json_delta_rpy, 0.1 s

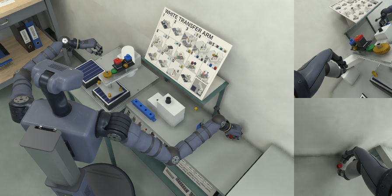R 371 -782 766, 2 -7 -100, 31 -95 7, 26, tips 15 27 124, 24 67 125, 6 68 125, -10 40 66, -21 39 60. L 653 82 987, 20 -48 -85, -31 79 -52, 0, tips 11 -40 124, 23 -48 125, 6 -51 125, -10 -41 61, -22 -40 55. Base. Camera -496 -497 2101, 61 15 -78, 22 -98 -2

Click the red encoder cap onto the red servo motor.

{"right": {"position": {"x": 0.4, "y": 0.1, "z": -3.0}, "grip": 0.19, "thumb": {"thumb_x": -0.1, "thumb_y": 2.6, "thumb_z": 0.0}, "index": {"index_x": 0.0, "index_y": -2.5, "index_z": 0.0}, "middle": {"middle_x": 0.0, "middle_y": -2.5, "middle_z": 0.0}}}
